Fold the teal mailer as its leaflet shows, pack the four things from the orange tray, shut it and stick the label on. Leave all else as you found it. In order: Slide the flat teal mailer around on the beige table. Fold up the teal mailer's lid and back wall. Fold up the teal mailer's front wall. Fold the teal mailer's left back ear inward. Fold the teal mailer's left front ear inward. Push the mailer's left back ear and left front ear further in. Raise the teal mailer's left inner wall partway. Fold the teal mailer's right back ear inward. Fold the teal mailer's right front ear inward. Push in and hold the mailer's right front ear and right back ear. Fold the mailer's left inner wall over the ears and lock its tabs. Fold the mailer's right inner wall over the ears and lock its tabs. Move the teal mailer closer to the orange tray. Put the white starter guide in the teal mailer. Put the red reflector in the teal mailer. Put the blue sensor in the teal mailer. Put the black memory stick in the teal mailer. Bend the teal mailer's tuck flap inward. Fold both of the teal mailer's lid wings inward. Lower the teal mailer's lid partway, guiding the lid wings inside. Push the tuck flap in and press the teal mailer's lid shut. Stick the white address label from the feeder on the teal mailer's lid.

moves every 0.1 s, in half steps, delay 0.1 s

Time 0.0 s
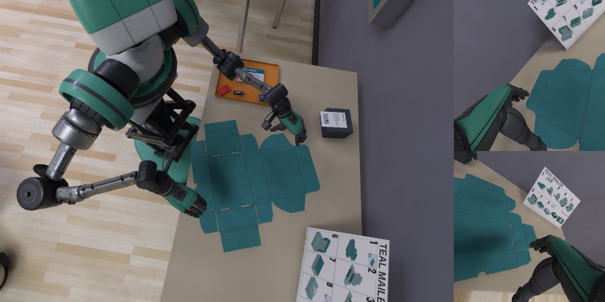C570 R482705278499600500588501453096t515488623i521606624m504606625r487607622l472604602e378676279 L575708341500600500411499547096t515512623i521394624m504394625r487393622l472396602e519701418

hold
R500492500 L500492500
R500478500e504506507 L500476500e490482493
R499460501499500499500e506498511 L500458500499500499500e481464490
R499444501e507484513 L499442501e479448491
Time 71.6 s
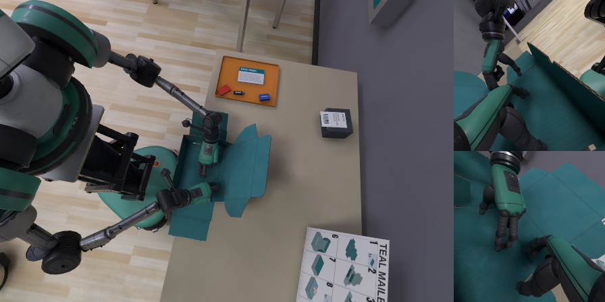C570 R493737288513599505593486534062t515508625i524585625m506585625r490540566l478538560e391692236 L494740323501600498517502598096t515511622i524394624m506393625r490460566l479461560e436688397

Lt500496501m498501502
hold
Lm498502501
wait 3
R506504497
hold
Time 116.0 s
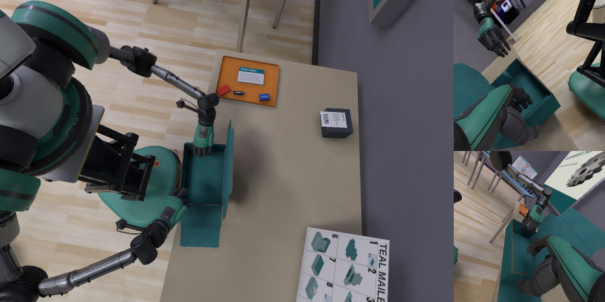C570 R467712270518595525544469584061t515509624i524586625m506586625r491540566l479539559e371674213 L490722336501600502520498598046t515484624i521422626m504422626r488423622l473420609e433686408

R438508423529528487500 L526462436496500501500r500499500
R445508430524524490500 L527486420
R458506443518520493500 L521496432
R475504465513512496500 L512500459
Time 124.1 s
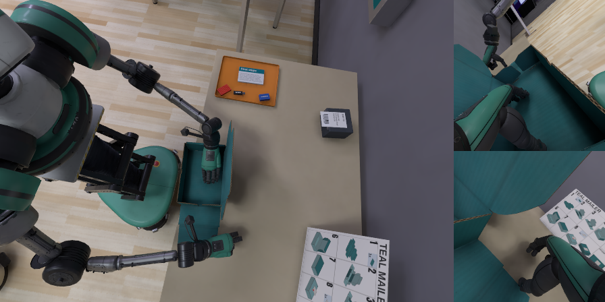C570 R512739243518598503597481517055t513516624i524586625m506586625r490540566l478539560e399685229 L497740316501600497505502600096t514512622i521395624m507393625r487393621l472396602e435690391

R458506504t502488500
R458508501t503486500 Lm496508502
R460506501500500503500t504485500
R470486502t505484500 Lt503496501m495508502
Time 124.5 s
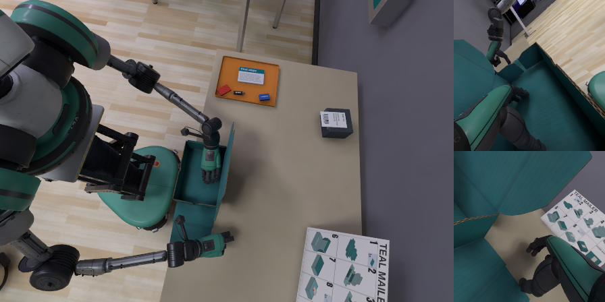C570 R505739243518598503597481517057t513514624i524586625m506586625r490540566l478539560e391685226 L497740316501600497506502600096t513512622i521395624m508393625r487393621l472396602e435690391

R479462502t505484500
R475434500t503490500 Lt504497501m494508502
R466420501t499504500 Lm494508502
R462428502t498508500 Lm494508502
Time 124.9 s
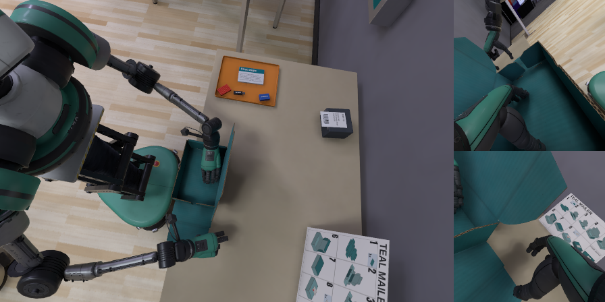C570 R499727244518598503597482517071t517500624i524586625m506586625r490540566l478539560e385683222 L497740316501600498506502600096t513511622i521395624m506394625r487393621l472396602e435690391

R468446502 Lt505497501m493508502
R480472500t499504500
R494490500
Lt505497501
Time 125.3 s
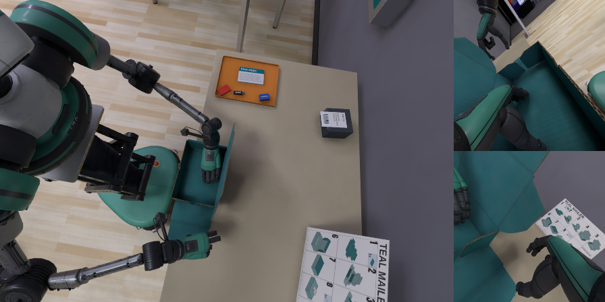C570 R494720244518598503597482517063t515507624i524586625m506586625r490540566l478539560e381680218 L496740316501600498506502600096t514511623i521395624m503394625r487393621l472396602e435690391

hold
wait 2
R504502499 Lm497507502
R506502497
R506502497
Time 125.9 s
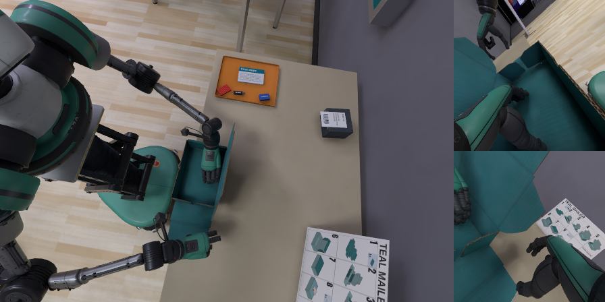C570 R495720244517598503597482517063t515508624i524586625m506586625r490540566l478539560e382680218 L497740316501600498506502600096t515511623i521395624m503394625r487393621l472396602e435690391

Lm498506502
Lt504498500
hold
Lt504498500m498506502
Lt504498500m499506502
Lt505498501
Lt504498500
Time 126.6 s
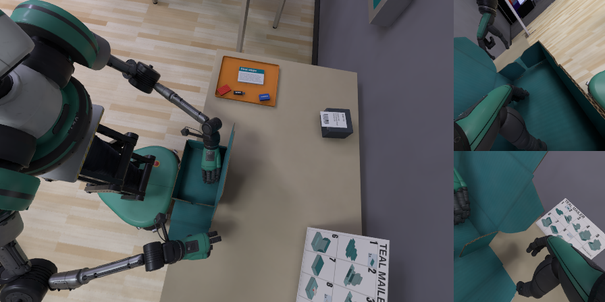C570 R495720244517598503597482517063t515508624i524586625m506586625r490540566l478539560e382680218 L497740316501600498505502600096t517511622i521395624m504394625r487393621l472396602e435690391

hold
Lt503498500
hold
Lt502498501
Lt501498501
Lm499506502
hold
R503502500 Lt500497500
Lm499505502
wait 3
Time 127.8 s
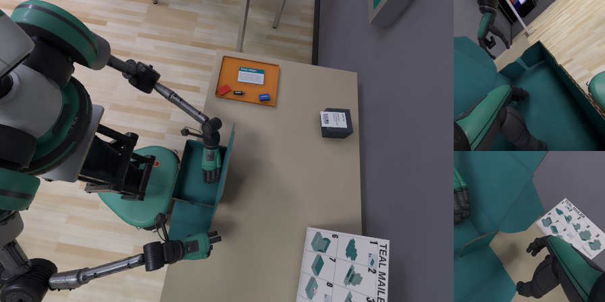C570 R495720244517598503597482517063t515508624i524586625m506586625r490540566l478539560e382680218 L497740316501600498504502600096t517511622i521395624m504394626r487393621l472396602e435690391

hold
hold
hold
hold
Lt499498501
hold
Lm499506501
hold
Lm500505501
Lt499497500
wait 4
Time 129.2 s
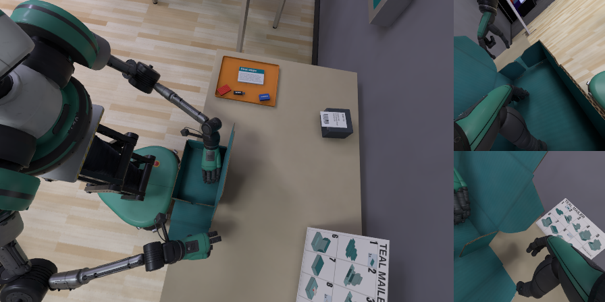C570 R495720244517598503597482517063t515508624i524586625m506586625r490540566l478539560e382680218 L497740316501600498504502600096t516510622i521395624m504393625r487393621l472396602e435690391

R480504500506488494500
R458506501511474486500
R439510500517464480500e431446456 Lm499506503
R435510501521460478500e433460472
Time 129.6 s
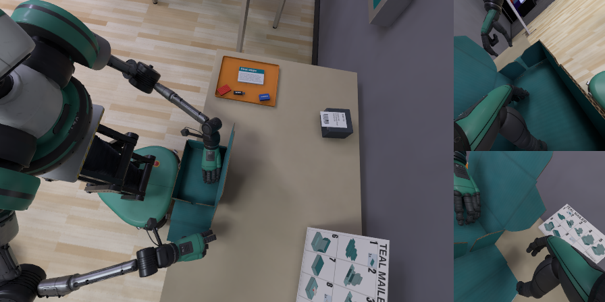C570 R488721244524596512592473529063t515508624i524586625m506586625r490540566l478539560e373674213 L497740316501600498504502600096t517510622i521395624m504393625r487393621l472396602e435690391

R435510498521458478500e434496506 Lt498498501
R435510498519458477500e436542547 Lt498498500
R432508499521456476500e448558566
R425512500524452473500
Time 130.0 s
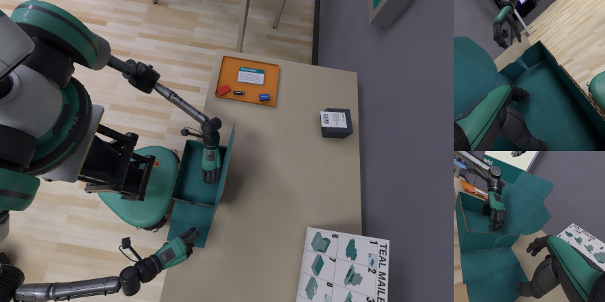C570 R474722245532589533575455549063t515508624i524586625m506586625r490540566l478539560e361678219 L497740316501600497504503600096t516510622i521395624m504394626r487393621l472396602e435690391

R422512500525448471500
R421512502526448470500 Lm500506501
R422514503525448471500
R428522506524450473500
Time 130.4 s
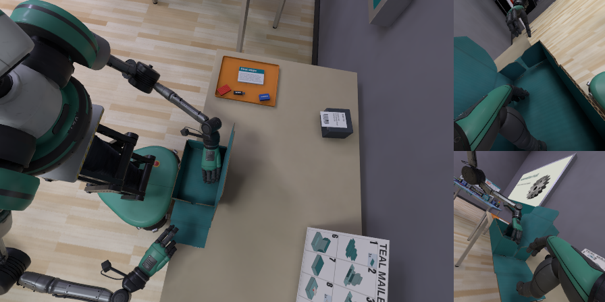C570 R458724247534574558544433560063t515508624i524586625m506586625r490540566l478539560e359684227 L497740316501600498504502600096t516510622i521395624m504393625r487393621l472396602e435690391

R441534507519456477500
R466556512514472486500
R490572516507486496500
R507576515 Lt498498501
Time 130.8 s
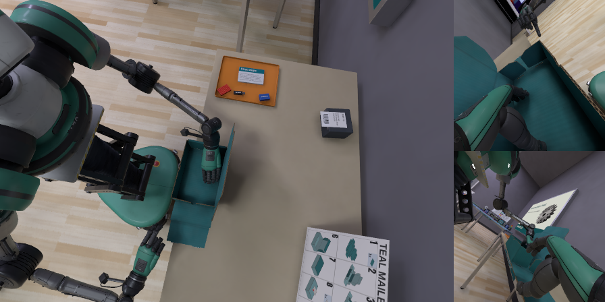C570 R450733249529564571523423560063t515508624i524586625m506586625r490540566l478539560e366688230 L497740316501600498504502600096t516510622i521395624m504393625r487393621l472396602e435690391

R520564511
R535538504
R547516495
R554500490 Lt497497500
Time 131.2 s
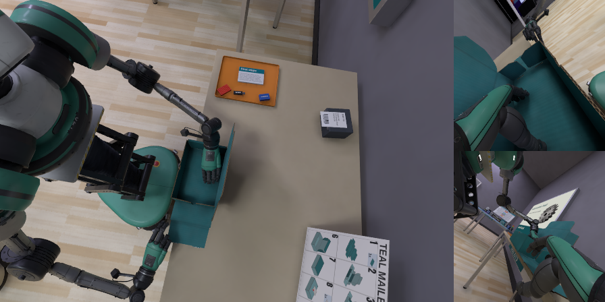C570 R456742250528564572523423560063t515508624i524586625m506586625r490540566l478539560e376691232 L497740316501600498504502600096t516510623i521395624m504394625r487393621l472396602e435690391

R549488492e542494491
R534456497496500501500e500490483
R516424504492500503500e460486475
R509406522483500506500e439480472
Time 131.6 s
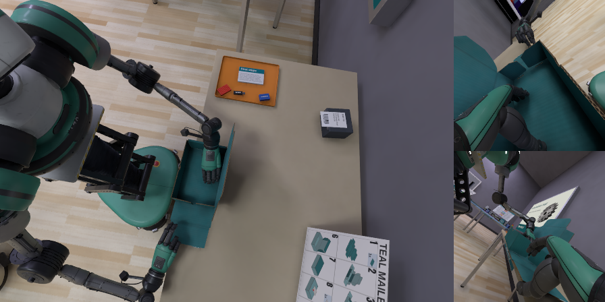C570 R462734249527566570524425562063t515508624i524586625m506586625r490540566l478539560e378689229 L497740316501600498504502600096t516510622i521395624m504394625r487393621l472396602e435690391

R509404542475500509500
R512410559471500510500
R516418570469500512500
R520428580469500512500
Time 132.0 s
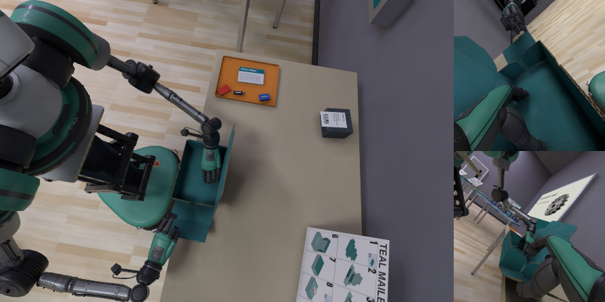C570 R464717259521581555529441575065t514506624i524586625m506586625r490540566l478539560e370683222 L497740316501600498504502600096t516510622i521395624m504394625r487393621l472396602e435690391

R522438587472502512500t501503501
R522450593478502509500
R520464594485500507500t501504501
R520480592
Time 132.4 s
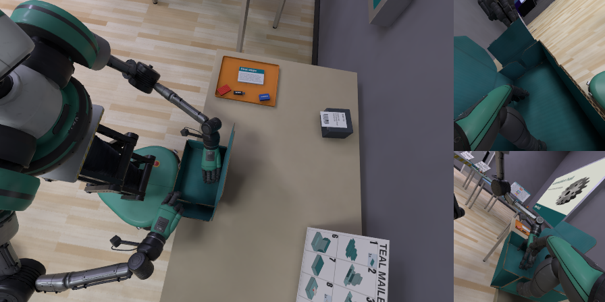C570 R468706277516590540532457584064t514507625i524586625m506586625r490540566l478539560e375680218 L497740316501600498504502600096t516510622i521395624m504394625r487393621l472396602e435690391

R520494583499500501500
R517508569 Lt497498500
R512514554t502502499
R509512531
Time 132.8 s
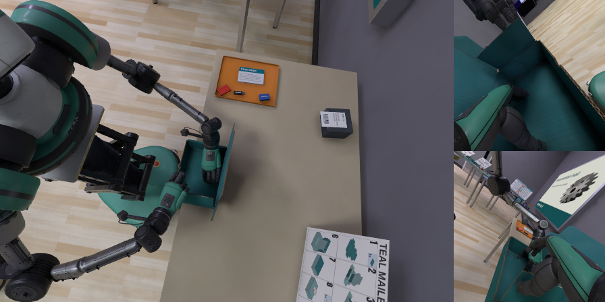C570 R471707292515591539533458585063t514508625i524586625m506586625r490540566l478539560e382684223 L497740316501600498504502600096t516510622i521395624m504394625r487393621l472396602e435690391

R504506513
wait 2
Lm499505503
hold
Rt502504500
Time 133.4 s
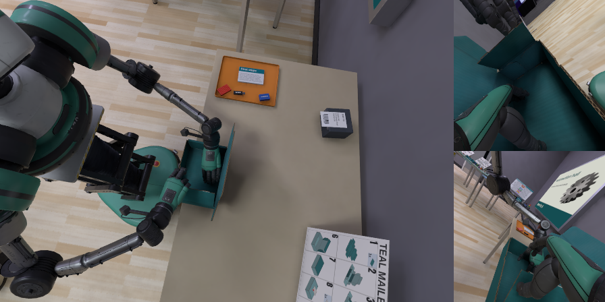C570 R471707292515591539532458585064t514507624i524586625m506586625r490540566l478539560e382685223 L497740316501600498504502600096t515510622i521395624m504394625r487393621l472396602e435690391

Lt497498500
Rt503505501
R501502493 Lm500505501
R497494469t503505501
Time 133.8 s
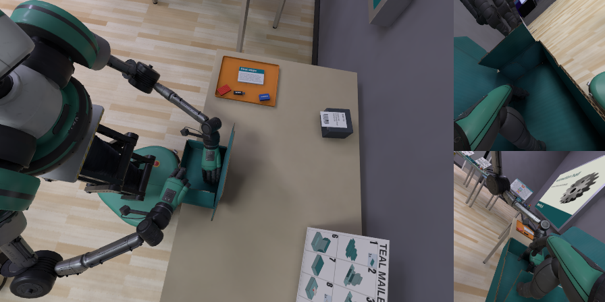C570 R471707292515591539532458585063t515508624i524586625m506586625r490540566l478539560e382685223 L497740316501600497504503600096t515509622i521395624m504394626r487393621l472396602e435690392

R492488442
R489482422500500500500t502503500 Lt498498500
R487482413
R488482405496496501500t500501500
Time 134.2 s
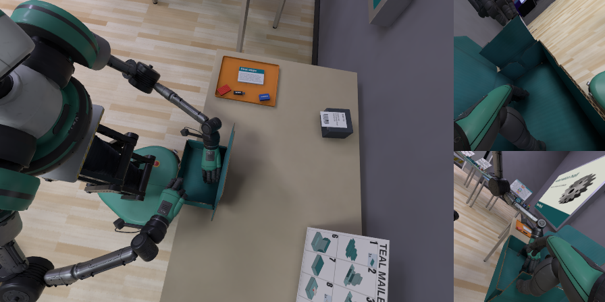C570 R468704278516591539532458585060t517511625i524586625m506586625r490540566l478539560e377680218 L497740316501600498504502600096t515509622i521395624m504393625r487393621l472396602e435690391

R490486398493492504500t500499500
R495492390489490503500t499498500
R496498383487488504500t498497500 Lt498498501
R496500380483486506500e515458470
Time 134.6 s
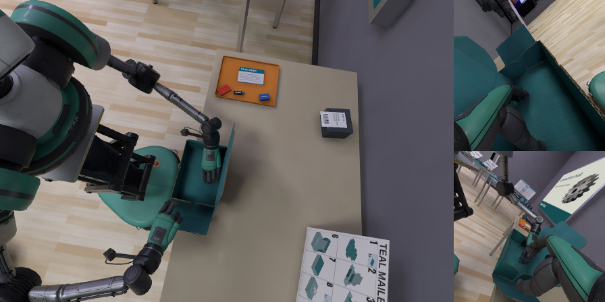C570 R466702257512593534528464589061t516510625i524586625m506586625r490540566l478539560e375673212 L497740316501600498504502600096t515510622i521395624m504394625r487393621l472396602e435690391

R498504381486484506500e522464474
R503524390501486501500e528486491 Lt499498500
R509550406518488498500e537512508
R516568443534492494500e544530523
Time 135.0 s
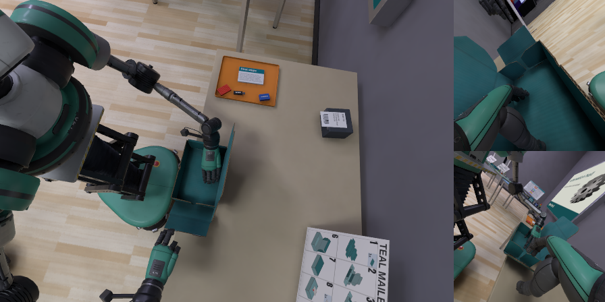C570 R466708234508592538519461590062t515509625i524586625m506586625r490540566l478539560e380670210 L497740316501600498504502600096t515510622i521395624m504394625r487393621l472396602e435690391

R519574477542496491500e550540534
R517566500539498494500
R514548505530498495500 Lm499505501
R510526504514500497500
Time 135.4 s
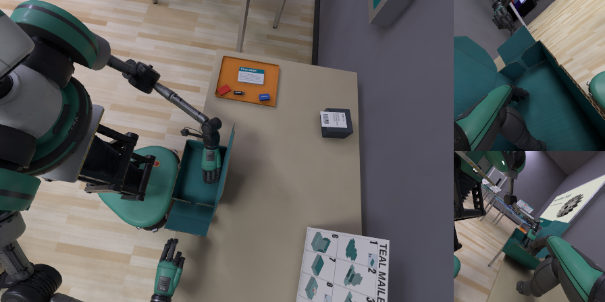C570 R468718234511580559515440578062t515509625i524586625m506586625r490540566l478539560e389677217 L497740316501600498504502600096t515510622i521395624m504394625r487393621l472396602e435690391

hold
hold
hold
hold
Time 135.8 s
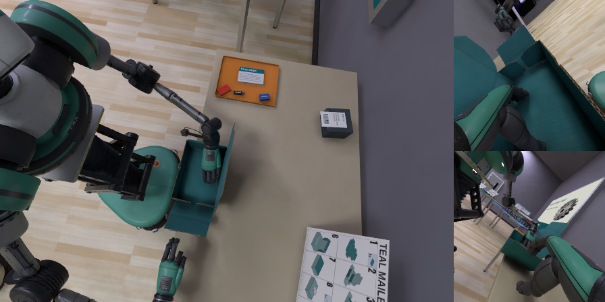C570 R469719234512579560515439577062t515509625i524586625m506586625r490540566l478539560e390678218 L497740316501600498504502600096t515509622i521395624m504393625r487393621l472396602e435690391

hold
Lm500505502
Lt500498501
hold
hold
hold
Lm499505502
hold
hold
hold
hold
Lm500505502
hold
hold
hold
hold
hold
Lm499504502
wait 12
Lt500499500
hold
hold
hold
hold
hold
hold
hold
Lm499503501
hold
hold
Lt501499500
hold
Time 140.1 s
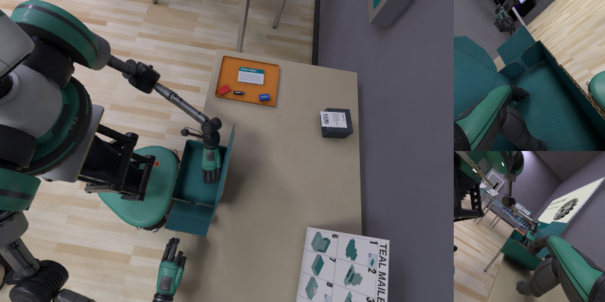C570 R469719234512579560515439578062t515509625i524586625m506586625r490540566l478539560e390678217 L497740316501600498504502600096t516509622i521395624m504393625r487393621l472396602e435690391

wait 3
Lm499504502
hold
hold
Rt500496500i499504501m500502501r500500502
Rt500489500i498509501m499508501r499498517l501497510
Rt500483499i498516499m498515500r498517545l500505533
Rt500483498i498515498m498517499r496550553l496534547
Rm499513499r498563536l491563533
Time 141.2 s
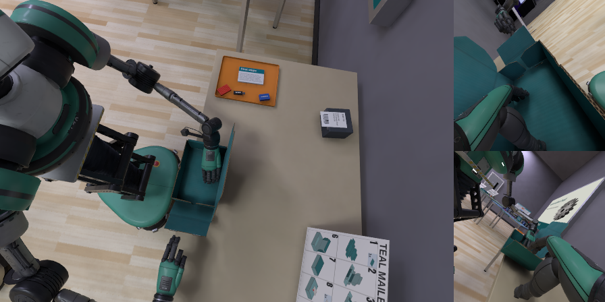C570 R469719234512579560515439578093t515493624i522601625m505600626r489554611l479544593e390678217 L497740316501600498504502600096t516509622i521395624m504394625r487393621l472396602e435690391

hold
Ri500501500r501522499l498531496
Rr500511498l501510496
Rr500507499l501506497
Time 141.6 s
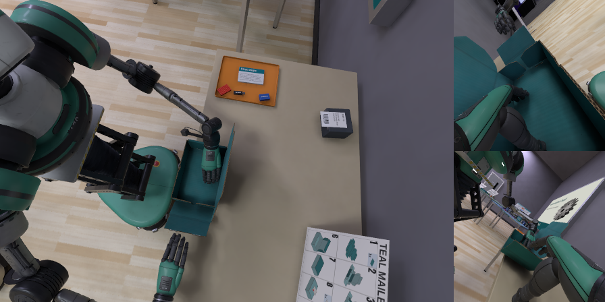C570 R469719234512579560515439578096t515488623i521606624m504606625r488603622l472600605e390678217 L497740316501600498504502600096t516509622i521395624m504394625r487393621l472396602e435690391

R503510503503500500500t500509501i500493501m500496500r500497500l500501500
R504538513511500500500t500514501i500488501m500490500r500488500l500494503
R508560527518500498500t500515501i500488501m500487500l500491504
R512558542523500497500t500513500i500488500m500488500r500489500l500492504
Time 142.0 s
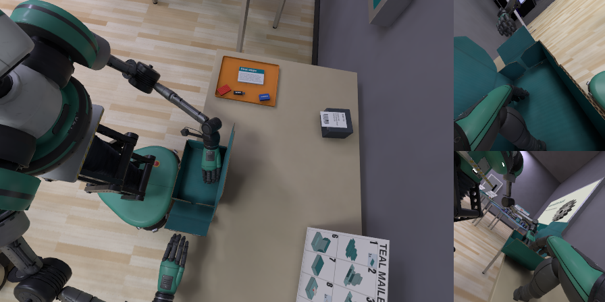C570 R469725237513575565515433573081t515500624i521594625m504597625r488595622l472597606e394680221 L497740316501600498504502600096t515509622i521395624m504393625r487393621l472396602e435690391

R515538553521500495500t500513500i500488500m500488500r500488500l500492503
R515510562t500507500i500489500m500488500r500488500l500490502
R514492566504500499500t500506500i500496500m500495500r500495500
R515486568i500497500m500495500r500496500l500495500 Lm499504501
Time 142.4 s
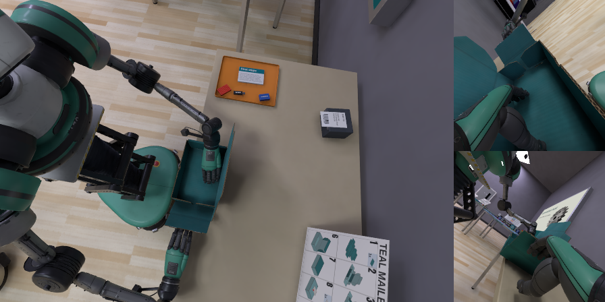C570 R471728249514568572513426566057t515511624i521582626m504583625r488583622l472585609e395685227 L497740316501600498504502600096t516509622i521395624m504393625r487393621l472396602e435690391

R516494570499500501500t500506500i500497500m500499500l500498500
R517496572t501517498i500491499m500496499e488512513
R517496572497500500500t502528494i500484498m500493499
R518494570497500500500t500495500i500502500m499499500
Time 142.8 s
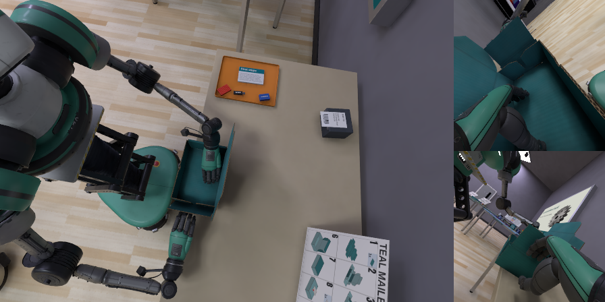C570 R474727263514569571513427567034t516527623i521573625m505579624r488581622l472583609e392688230 L497740316501600498504502600096t516509622i521395624m504394625r487393621l472396602e435689391

R514488566496500501500t499486502m499501501 Lm499504502
R511470552494500500500i500510501m499504501
R508458541490500502500
R508458532483500503500i500508501m500506502
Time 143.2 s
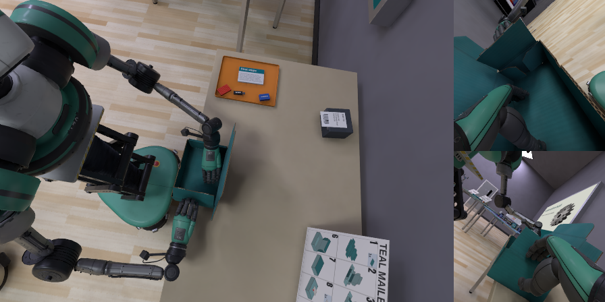C570 R477722273514572568513430571047t515514625i521574625m504578625r488580622l472583609e390689231 L497740316501600498504502600096t515510622i521395624m504395625r487393621l472396602e435689391

R506476528476500505500i500509501
R509500528476500505500i500509501m500504501 Lm499501502
R508522527482500505500i500506500m500503501
R507534518494500503500
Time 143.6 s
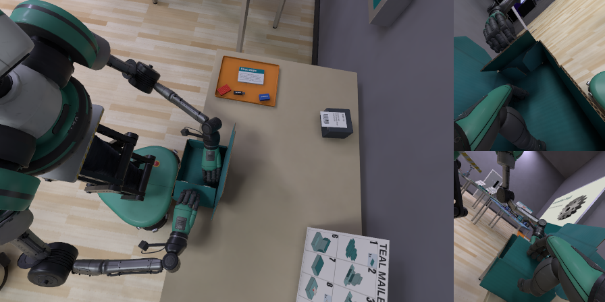C570 R477721279511582557515442580054t515513625i521584626m504580626r488580622l472583609e391687229 L497740316501600498504502600096t515509622i521395624m504395626r487393621l472396602e435689391

R504538507506500500500i500499500 Lm499501501
R503540497517502497500i500496500
R503542494521502495500 Lm499500501
R501542493518500495500m500499500
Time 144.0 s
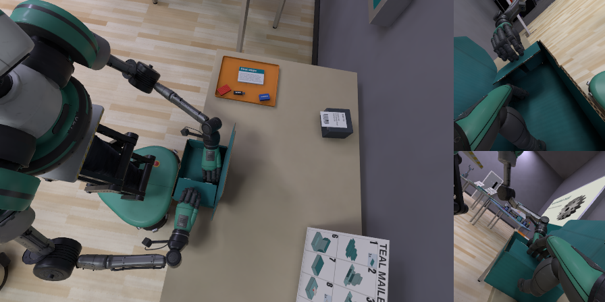C570 R478727280513576564515435574055t515513625i521583626m504585626r488580622l472583609e392690233 L497740316501600498504502600096t515509622i521395624m504395625r487393621l472396602e435689391

R504540496m500497499
R504530501489500503500i500496500m501497499
R504522507472500506500m501496499e497490480
R503516508468500508500 Lm500500501
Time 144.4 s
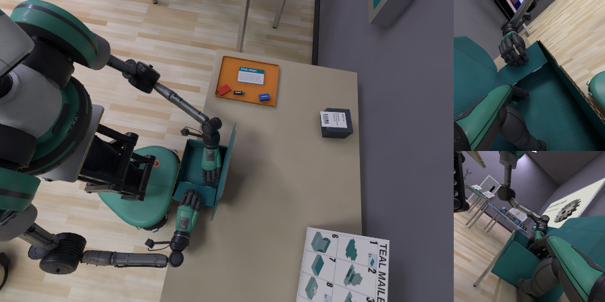C570 R478733280512578561515438577054t515513625i521582626m504583625r488581622l472583609e393690234 L497740316501600498504502600096t515509622i521395624m504395626r487393621l472396602e435690391

R504512507472500506500i500495499m500496499 Lm500499501
Lt502499500
R503504500493502502500
Rm499498500
